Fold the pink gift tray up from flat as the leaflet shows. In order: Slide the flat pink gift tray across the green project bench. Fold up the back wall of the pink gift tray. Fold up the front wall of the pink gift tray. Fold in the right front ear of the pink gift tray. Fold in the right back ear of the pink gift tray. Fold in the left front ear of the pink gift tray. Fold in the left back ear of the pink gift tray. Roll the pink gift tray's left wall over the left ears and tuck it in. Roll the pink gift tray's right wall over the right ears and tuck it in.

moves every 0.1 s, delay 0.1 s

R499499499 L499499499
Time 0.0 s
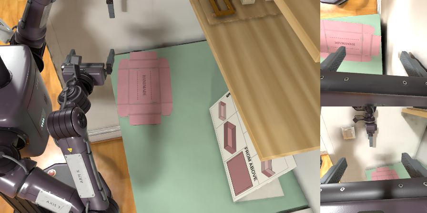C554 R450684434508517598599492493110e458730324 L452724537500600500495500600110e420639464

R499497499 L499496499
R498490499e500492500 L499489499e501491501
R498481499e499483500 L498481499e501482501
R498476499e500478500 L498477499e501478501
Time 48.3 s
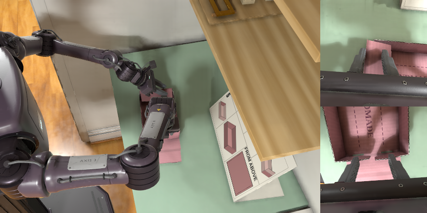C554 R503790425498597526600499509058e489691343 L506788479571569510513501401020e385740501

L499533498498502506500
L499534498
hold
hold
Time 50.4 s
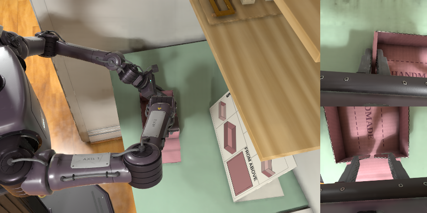C554 R503790426498597526600499510057e489690343 L506796478567574507511500401006e386741500

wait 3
L500501501500500500505
L501503501
L500505501
L500509501
L500513501
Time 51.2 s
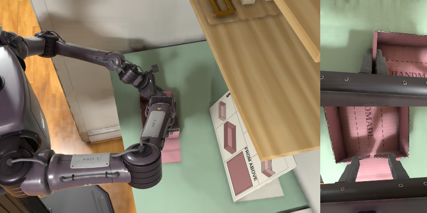C554 R503790426498597526600499509057e489690343 L506796478568573507511500401006e386741500

R497510496 L500517501
R497505496 L500520501500499501500
R497499497498501500500 L500522500
R497494499500506499500 L500520500500499500505
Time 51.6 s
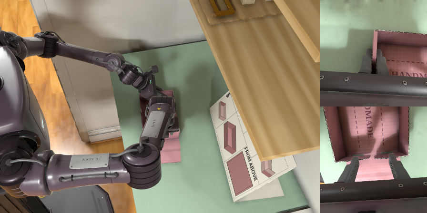C554 R503789425499597525600499508060e489690343 L506798478567574507511500401007e386741500

R500489500503513497500
R505486497505516496500 L499514501
R508487492505516496500 L499511500
R509491487505517496500 L499510500
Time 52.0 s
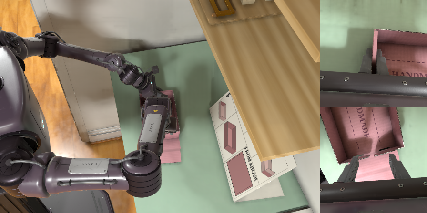C554 R504784423510595530599494486060e489689335 L506798479567574507511500401007e386741500

R509494484505517496495
R508498482504516497500
R508500482505516497500
R509501482505517496500
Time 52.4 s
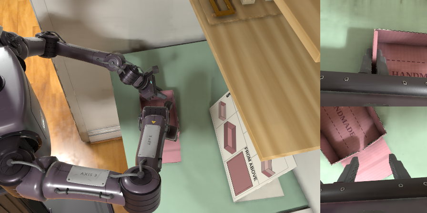C554 R508783416523592533592491461058e487690324 L506798479567574507511500401007e386741500

R509502482504517496495
R509503482504516496495
R507504482505516496495
R505505482505517496496
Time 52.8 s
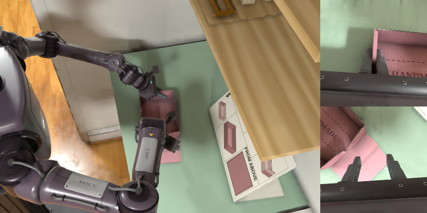C554 R512784408536588532578490439048e485693316 L506798479567574507511500401007e386741500

R505506482504517496500
R504508483504516496500
R504508483505516496500e497505492
R504509482505517496500
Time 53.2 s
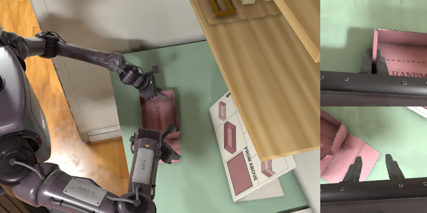C554 R514787400549583527559491420046e484696312 L506798479567574507511500401007e386741500

R504509482504517496500
R504510482504516496500
R505509483505516496500
R504508484505516496500
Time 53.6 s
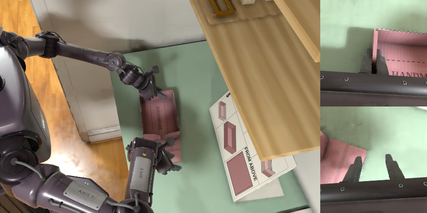C554 R516791392560578519537495407046e482700309 L506798479567574507511500401007e386741500

R503507486504517496500
R503506489504516496500
R502504491504514496500
R501502495502508498500
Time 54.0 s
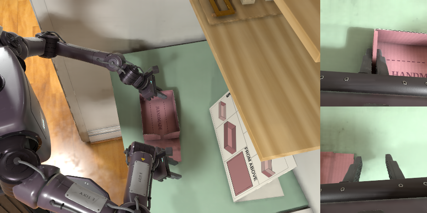C554 R517794386567573509513500401046e482706310 L506798479567574507511500401007e386741500

hold
hold
hold
hold
R498511506500501500500
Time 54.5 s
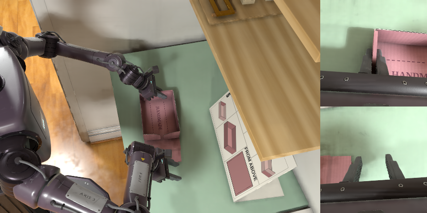C554 R518794386568573508511500401046e482706310 L506798479567574507511500401007e386741500

R497520512
R498519513
R499512510
R498506509
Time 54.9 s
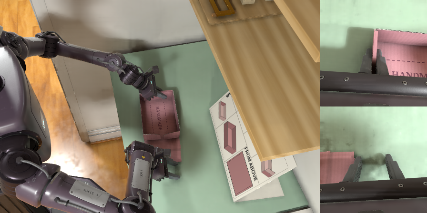C554 R517801390568573507510500401045e483710316 L506798479567574507511500401007e386741500

R498503509
R498499508
R499494507
R499487507
